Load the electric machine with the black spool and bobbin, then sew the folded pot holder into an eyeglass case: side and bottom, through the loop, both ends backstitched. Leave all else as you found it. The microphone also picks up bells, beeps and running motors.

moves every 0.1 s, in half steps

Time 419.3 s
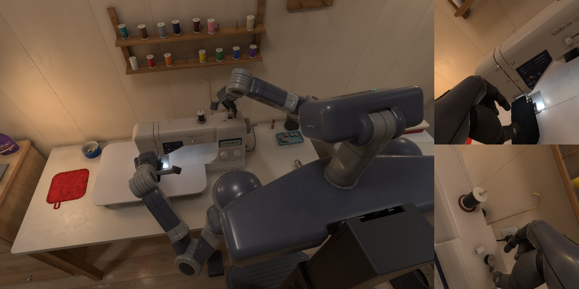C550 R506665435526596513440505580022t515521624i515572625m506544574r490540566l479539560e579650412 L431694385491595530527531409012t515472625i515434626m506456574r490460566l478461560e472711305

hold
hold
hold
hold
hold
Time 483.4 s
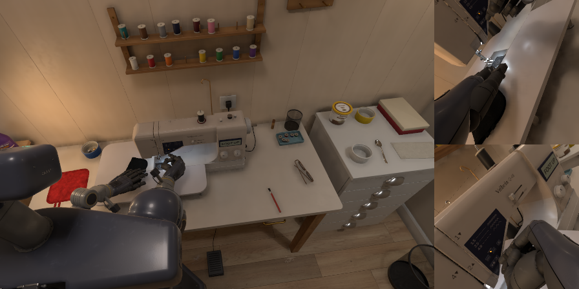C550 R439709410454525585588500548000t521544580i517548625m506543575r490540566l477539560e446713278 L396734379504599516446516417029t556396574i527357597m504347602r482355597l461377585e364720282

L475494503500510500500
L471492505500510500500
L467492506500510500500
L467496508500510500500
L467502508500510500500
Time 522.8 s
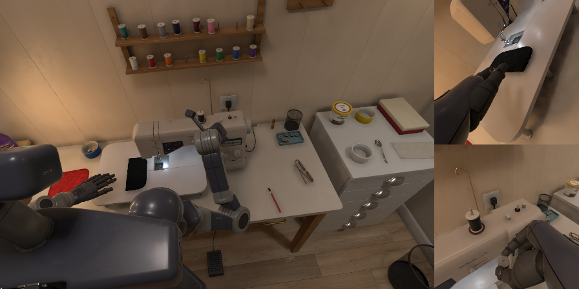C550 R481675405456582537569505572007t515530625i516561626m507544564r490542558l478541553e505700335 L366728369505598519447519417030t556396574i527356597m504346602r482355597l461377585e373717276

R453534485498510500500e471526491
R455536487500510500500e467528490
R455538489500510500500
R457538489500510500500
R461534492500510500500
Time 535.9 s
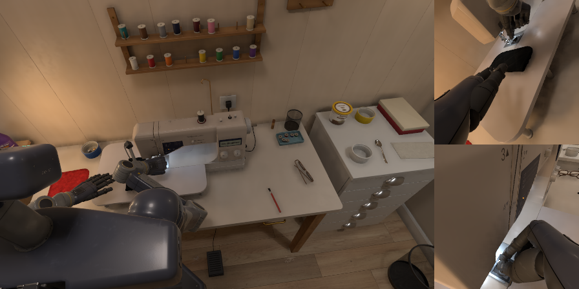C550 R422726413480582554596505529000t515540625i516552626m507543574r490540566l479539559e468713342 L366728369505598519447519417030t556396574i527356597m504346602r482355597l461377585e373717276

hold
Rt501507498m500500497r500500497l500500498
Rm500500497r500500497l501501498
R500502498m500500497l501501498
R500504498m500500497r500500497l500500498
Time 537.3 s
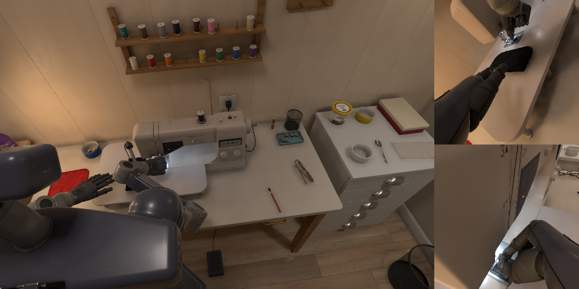C550 R422726413480582554596505529000t516540624i518551625m507544565r490542557l478541552e468714342 L366728369505598519447519417030t556396574i527356597m504346602r482355597l461377585e373717276

hold
hold
R500500500
R500504500
hold
R500506498
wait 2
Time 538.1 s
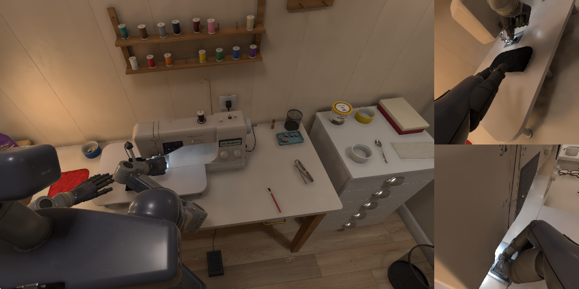C550 R422726413480582554596505529000t516540624i518551625m507544565r490542557l478541552e468714342 L366728369505598519447519417030t556396574i527356597m504346602r482355597l461377585e373717276

R498502500
hold
R500502500
R502500500
R502500498
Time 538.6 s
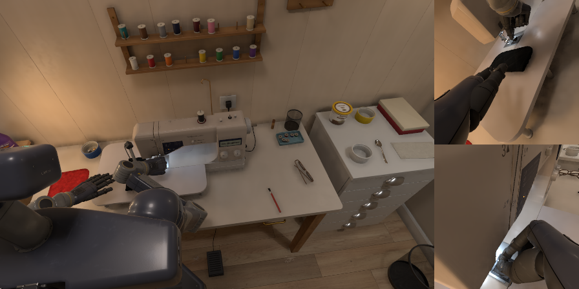C550 R422726413480582554596505529000t516540624i518551625m507544565r490542557l478541552e468714342 L366728369505598519447519417030t556396574i527356597m504346602r482355597l461377585e373717276

R502500496
R500498496
R500500496
R500502496
R500504496
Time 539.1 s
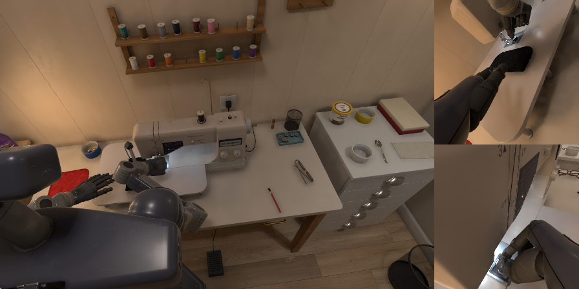C550 R423726412480582554596505529000t516540624i518551626m507544565r490542557l478541552e468714341 L366728369505598519447519417030t556396574i527356597m504346602r482355597l461377585e373717276

R500504498
R500506500
hold
R498504498
R496502500
R496502502
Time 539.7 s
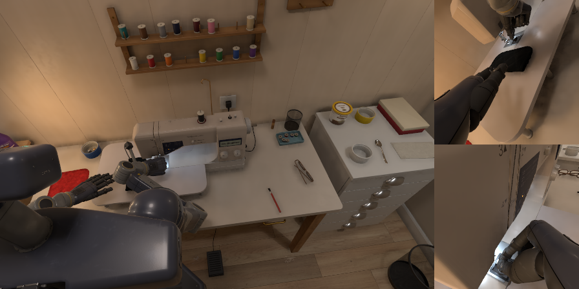C550 R422726412480582554596505529000t516541624i518551626m507544565r490542557l478541552e468714342 L366728369505598519447519417030t556396574i527356597m504346602r482355597l461377585e373717276

R496500502
hold
hold
R500498502
R502498502
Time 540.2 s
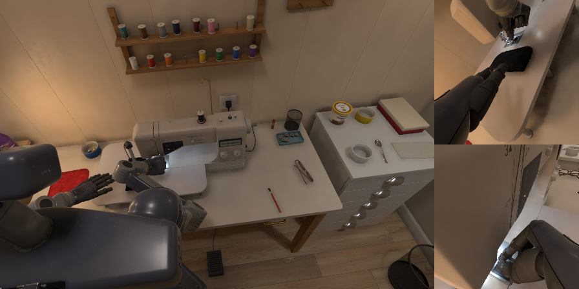C550 R422726413480582554596505529000t515540624i518551626m507544565r490542557l478541552e468714342 L366728369505598519447519417030t556396574i527356597m504346602r482355597l461377585e373717276

R502502500
R502504498
R500506496
R500508498i500492497
hold
R500510498
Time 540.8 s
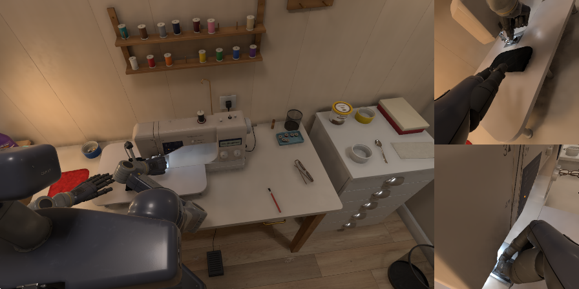C550 R422726413480581555596504529000t515539625i517549625m507544565r490542557l478541552e468714342 L366728369505598519447519417030t556396574i527356597m504346602r482355597l461377585e373716276

Ri501493498
R498508498
R498506496i501494498
R500502496t500506499i500499500m500500502r500499503l500499502
Rm500499505r500499504l500499504
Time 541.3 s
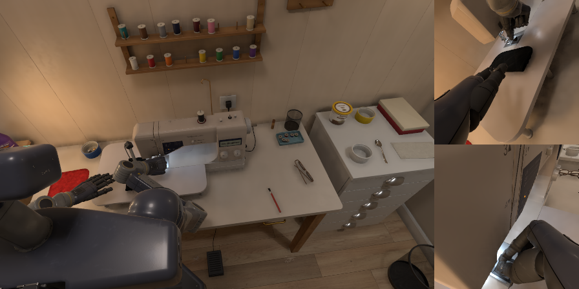C550 R422726413480582554596504529000t515538625i517549625m507544565r490542558l478541552e468714342 L366728369505598519447519417030t556396574i527356597m504346602r482355597l461377585e373717276

R500504498m500499505r500499505l501499504
R500506498t500505499i500499500m500500504r500499504l501499503
Rm500500503l500499503
R502508498t500507498i500497499
R502506498t501510497i501494498m499500500r500500499l500501500
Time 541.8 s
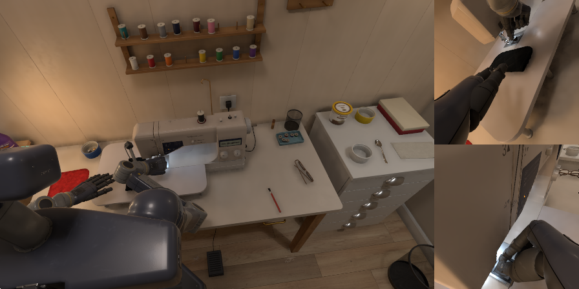C550 R422726413480581554596504529000t515539625i517549625m507543572r490540564l478539558e468714342 L366728369505598519447519417030t556396574i527356597m504346602r482355597l461377585e373717276

R504504496m500500497r500500497l501501498
Rt500505498i500499499m500500498r500501498
R504502496t501510497i501492497l500500499
R503500494t500503499i500501500m500500499l500500499
R500502496t501512497i502492497m500501500
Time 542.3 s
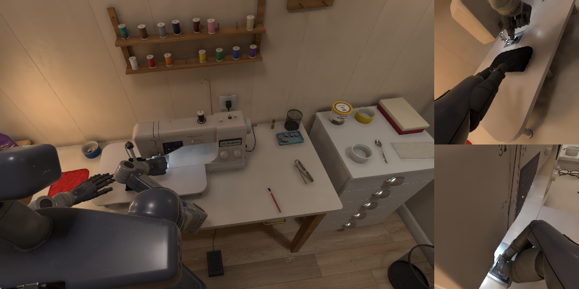C550 R423727413480582554596505529000t515538625i517549625m506543569r490541561l479540556e468714341 L366728369505598519447519417030t556396574i527356597m504346602r482355597l461377585e373717276

R500504498t500504499i500502501
R500504500m500500502r500499502l500500502
R500506500m500499503r500499503l500499503
Rt500506498i499499499m500500503r500499503
R500506498i500498499m500500502
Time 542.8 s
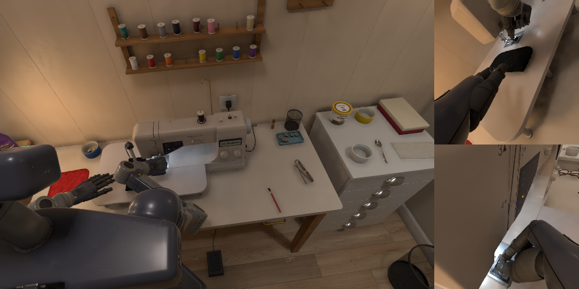C550 R423727413480581554596504529000t515538625i517549625m506544572r490540564l479539558e468714341 L366728369505598519447519417030t556396574i527356597m504346602r482355597l461377585e373717276

R500504496t500505499i499501500
R500504496t501504499m500500501l500500501
R500504498t500504499r500500501
R500506498
Rm500500501
R500508498
R500506496
R496504496
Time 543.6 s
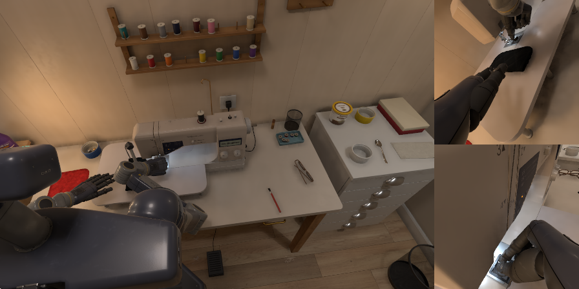C550 R423727413480581554596504529000t515538625i517549625m506544574r490540566l479539559e468714341 L366728369505598519447519417030t556396574i527356597m504346602r482355597l461377585e373717276

hold
R498506498
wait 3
R498504496
R494502495
hold
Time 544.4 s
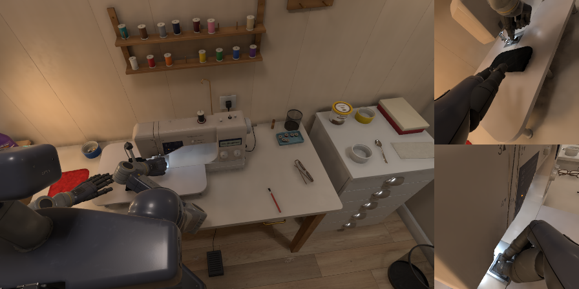C550 R422726412480582554596504529000t515538625i517550625m506544574r490540566l479539559e468714341 L366728369505598519447519417030t556396574i527356597m504346602r482355597l461377585e373717276

R496500498
R496500498
hold
R498498502
R498500504
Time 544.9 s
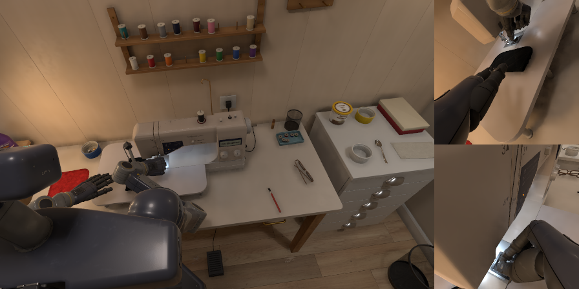C550 R421726412480582554596505529000t514538625i517550625m506544574r490540566l479539559e467714342 L366728369505598519447519417030t556396574i527356597m504346602r482355597l461377585e373717276

R500502502
R502504498
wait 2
R502504496
R502502500
hold
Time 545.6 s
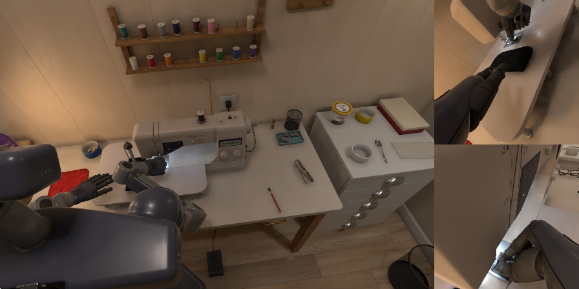C550 R422726413480582554596505529000t515538625i517549625m506544574r490540566l479539559e467714342 L366728369505598519447519417030t556396574i527356597m504346602r482355597l461377585e373717276

hold
R502500502
R502500504
hold
R502498500
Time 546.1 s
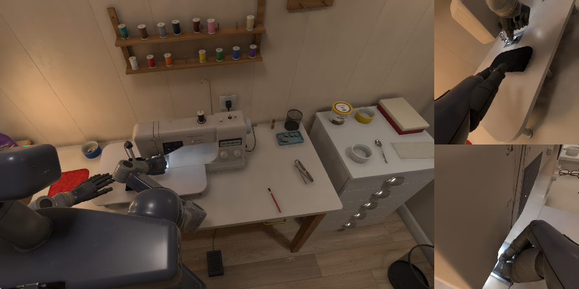C550 R422726413480582554596505529000t514538625i517549625m506544574r490540566l479539559e467714342 L366728369505598519447519417030t556396574i527356597m504346602r482355597l461377585e373717276

hold
R500502498
R500504498i500501500
R500506498
R498508498
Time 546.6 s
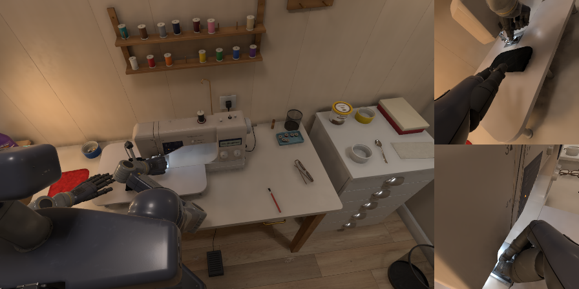C550 R422727413480582554596505529000t515538625i517550625m506544574r490540566l479539559e468714342 L366728369505598519447519417030t556396574i527356597m504346602r482355597l461377585e373717276

R500506496t501512497i502490497m500500497r500500497l500500497
R500506498l501500497
R500508498m500500497r500500497
R500508498m500500497r500500497l501501498
Rm500500497l500500498
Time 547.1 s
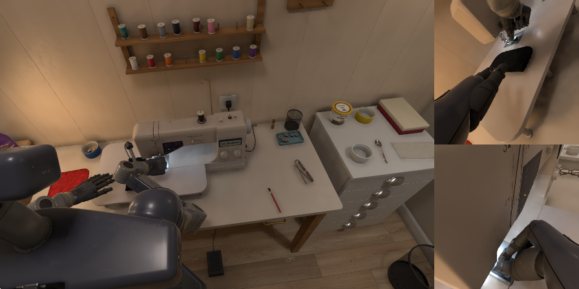C550 R422727413480581554596505529000t516540625i518550625m506544570r491540562l479539556e468714341 L366728369505598519447519417030t556396574i527356597m504346602r482355597l461377585e373717276

R500510498498500502500m500500497r500500497l500500498
Rm500500497l500501498
R502512498m500500497r499501498
R500512498500498502500l500501499
R500510498m500501498l500501499
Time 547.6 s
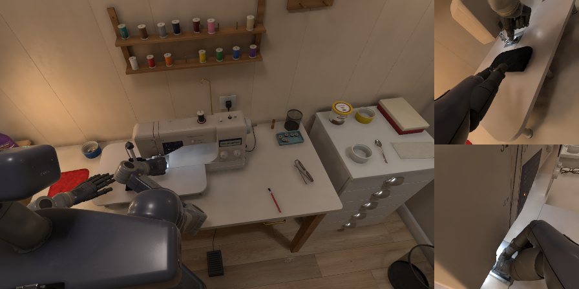C550 R422727413478581554595506529000t517540625i518550625m506544566r490541559l479540553e468715340 L366728369505598519447519417030t556396574i527356597m504346602r482355597l461377585e373717276

R500508498498500500500r500501499
hold
R500506498r500502499
hold
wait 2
R500504498
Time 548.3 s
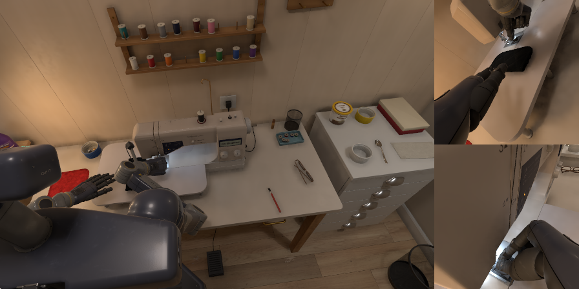C550 R422727413478581554595507529000t517540625i518550625m506545564r490543557l479541552e468715340 L366728369505598519447519417030t556396574i527356597m504346602r482355597l461377585e373717276

R498502500
R500502498
R502500498
R502502498m500500501r500499501
R502500496t500508497i500494498
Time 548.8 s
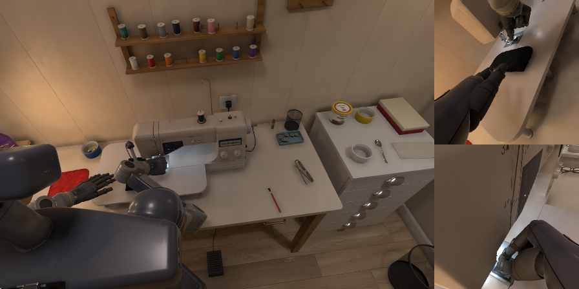C550 R422727413478581554595507529000t516540625i518550625m506545565r490542557l479541552e468715340 L366728369505598519447519417030t556396574i527356597m504346602r482355597l461377585e373717276

R503498494t500510496i501490496m500499502r500499501l500499501
R501502494t500508497i500494498m500500501
R500504496m500500501r500500501
R500504498t500510497i501489496
R500506500m500500499r500501499l500501500
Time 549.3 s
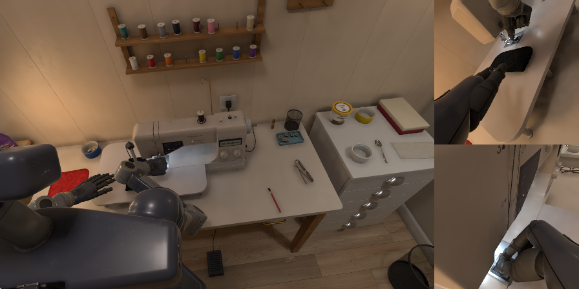C550 R422727413478581554595507529000t516541625i517551626m506544566r490542559l478540553e468715340 L366728369505598519447519417030t556396574i527356597m504346602r482355597l461377585e373717276

Rl500501499
R498504498
R494502499m500500499
hold
R496502500
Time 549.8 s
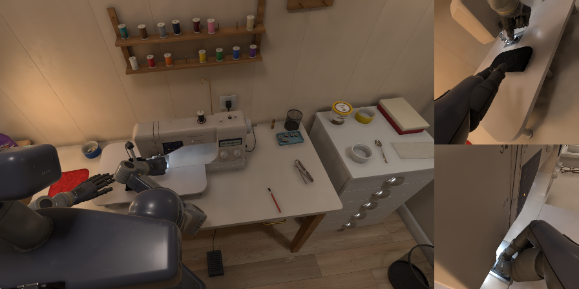C550 R422727413478581554595507529000t515540625i518550625m506544565r490542558l478541552e468715340 L366728369505598519447519417030t556396574i527356597m504346602r482355597l461377585e373717276

R496500500
hold
R498500498
R502498500m500500502r500500501l501499501
R502500500t500504499i499500500m500499503r500499503l501499503
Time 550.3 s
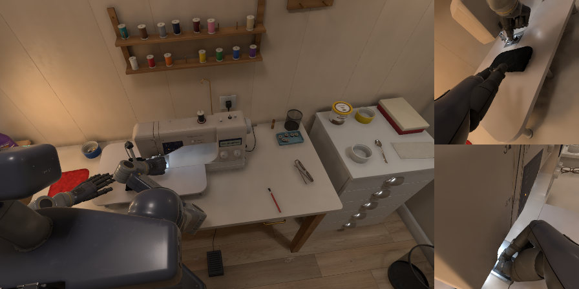C550 R422727413478581554595507529000t515540625i518550625m506544565r490542558l478541553e467714341 L366728369505598519447519417030t556396574i527356597m504346602r482355597l461377585e373717276

R502504500m500499505r500498505l501499504
Rt500505498i499498499m500500505r500499505l500499504
R500506498t501508498i501494498m500500503r500500502l500500502
Rt500510497i501492497m500500499r500500499l500500499
R500502498m500500497r500500497l500500498
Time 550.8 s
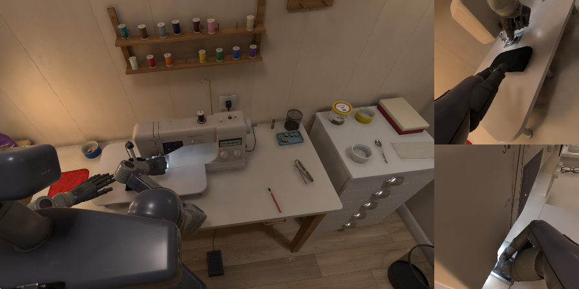C550 R422727413478581554595507529000t516541625i517551626m506544570r490541563l479540557e468714340 L366728369505598519447519417030t556396574i527356597m504346602r482355597l461377585e373717276

R502502500i501492497m500500497l500501498
Rm500500497r500500497l500501498
R504500500m500500497l500501498
R506500499r500501498l500501498
Rm500501498
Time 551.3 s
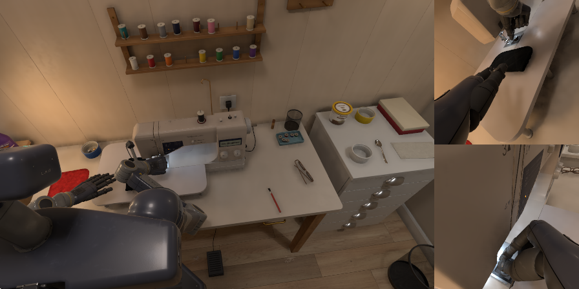C550 R423727414478581554595507529000t515541625i517551625m506544565r490541559l478541553e468715340 L366728369505598519447519417030t556396574i527356597m504346602r482355597l461377585e373717276

R501498494r499501499
hold
R500502498t501509497r500501499
R500504498
R500504498
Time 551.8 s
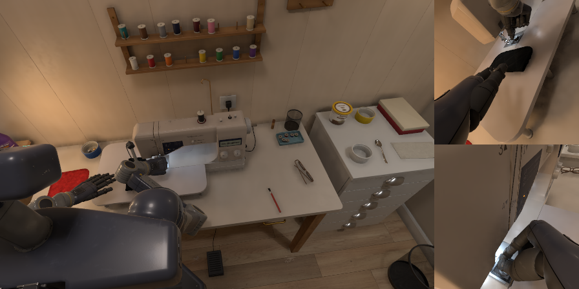C550 R423727413478581554595507529000t515541625i517551626m506545564r490542558l478542553e468715340 L366728369505598519447519417030t556396574i527356597m504346602r482355597l461377585e373717276

R502504500
R500506500
hold
R500502498
hold
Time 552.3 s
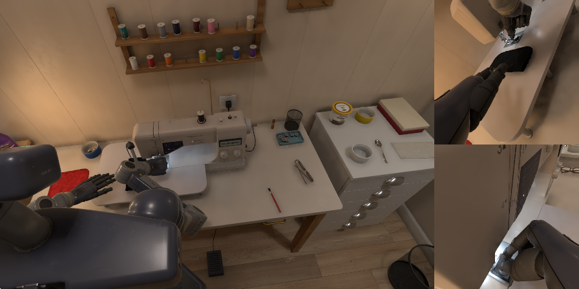C550 R423727413478581554595507529000t516541625i517552626m506545564r490543557l478542553e468715339 L366728369505598519447519417030t556396574i527356597m504346602r482355597l461377585e373717276

hold
R500504498
R500506498
hold
hold
R498504496
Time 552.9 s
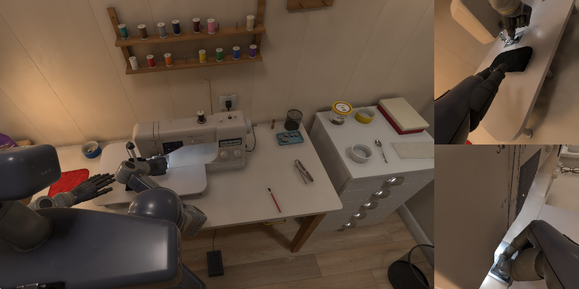C550 R423727413478581554595507529000t516541625i517552626m506545564r490543557l478542553e468715339 L366728369505598519447519417030t556396574i527356597m504346602r482355597l461377585e373717276

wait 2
R498506498
hold
R498508498
R498506496
R496504496
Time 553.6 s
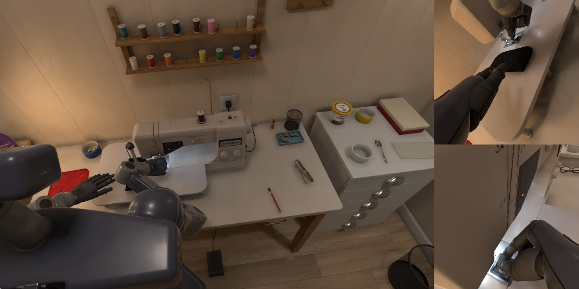C550 R422727413478581554595507529000t516542625i517552626m506545564r490543557l478542553e468715339 L366728369505598519447519417030t556396574i527356597m504346602r482355597l461377585e373717276

R496504498
R496506500
hold
R498506498
hold
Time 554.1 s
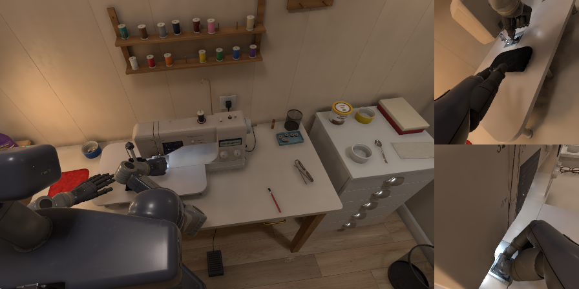C550 R422727413478581554595506529000t516542625i516552626m506545564r490543557l478542553e468715339 L366728369505598519447519417030t556396574i527356597m504346602r482355597l461377585e373717276

hold
hold
R496504500
R494504499
R494504499
R494504499
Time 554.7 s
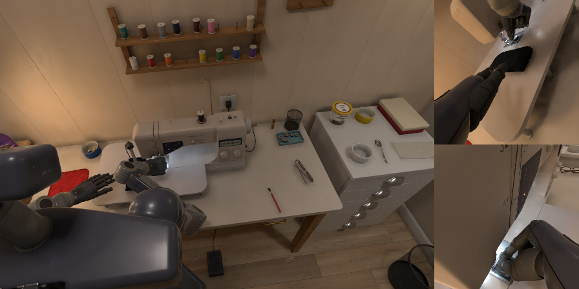C550 R422727413478581554595506529000t516542625i516552626m506545564r490543557l478542553e467715340 L366728369505598519447519417030t556396574i527356597m504346602r482355597l461377585e373717276

R494504499
R494504499
hold
Rt501508497
hold
hold
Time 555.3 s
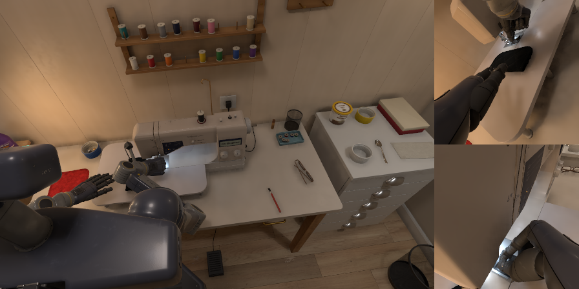C550 R421728413478581554595507529000t515541624i517552626m506545564r490543557l478542553e467715340 L366728369505598519447519417030t556396574i527356597m504346602r482355597l461377585e373717276

R500492496
R502486496
R502484496
R501484494
R504486484
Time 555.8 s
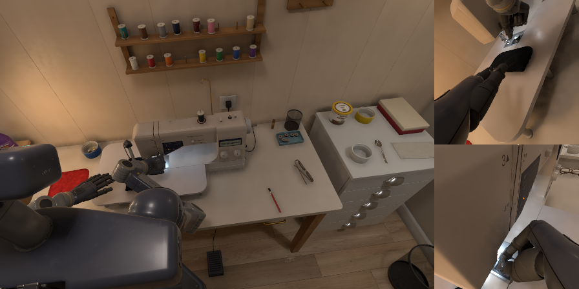C550 R421724412478581554595507529000t515541624i517552626m506545564r490543557l478542553e467714341 L366728369505598519447519417030t556396574i527356597m504346602r482355597l461377585e373717276

R509490477
R513490473
R515490472
R515490472
R515490473
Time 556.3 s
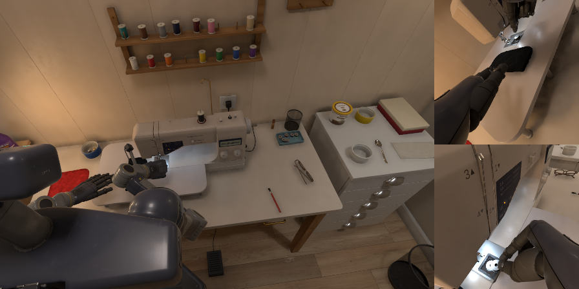C550 R425722405478581554595507529000t515541624i517552626m506545564r490543557l478542553e468716336 L366728369505598519447519417030t556396574i527356597m504346602r482355597l461377585e373717276

R513492473
R511492477
R508494485
R503498494
hold
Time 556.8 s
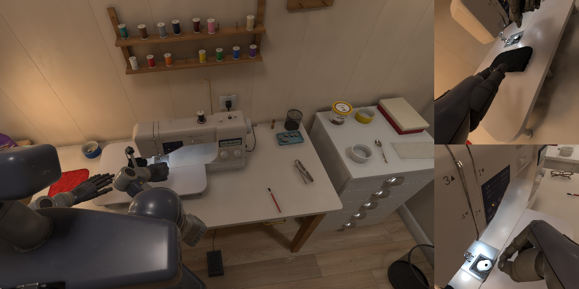C550 R427720401478581554595507529000t515541624i517552626m506545564r490543557l478542553e468718331 L366728369505598519447519417030t556396574i527356597m504346602r482355597l461377585e373717276

hold
hold
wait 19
R498498502
R495500506t501502499i501497499m500499502r500499502l501499501
R493502509t500492500i499508500m500500506l500499502e504494521
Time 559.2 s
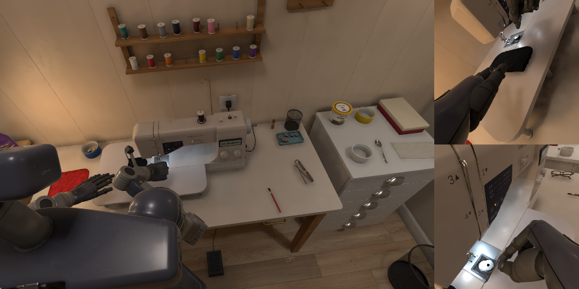C550 R426721402478581554595507529000t515540625i517552626m506544566r490542559l479541553e468718332 L366728369505598519447519417030t556396574i527356597m504346602r482355597l461377585e373717276

R493502511500500498500t500485500i498518501m500500506r500499505l500499503e504492523
R495502511t500485500i498516500m500500506
R495504511m500499504l500500502
R493506511t500496500m500499503r500500502l500500502
R493508511r500500502
